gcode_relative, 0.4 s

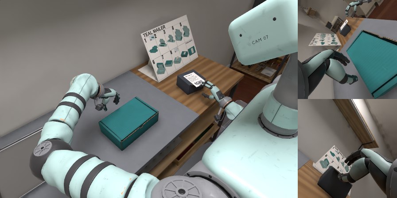R 360 -386 941, 89 -14 -44, 43 -7 90, 36, tips 13 15 104, 18 64 105, 4 64 105. L 558 41 988, 13 1 -99, -6 100 0, 44, tips 13 -12 105, 17 -68 106, 4 -68 105. Base. Camera 23 332 1575, 52 -51 -68, -70 -71 0

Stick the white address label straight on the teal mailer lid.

T1 G91 G1 X12.5 Y-42.9 Z-8.6 A-0.8 B-3.7 C-2.8 S36.3
T2 G91 G1 X0.0 Y0.0 Z0.0 A0.0 B0.0 C0.0 S44.1
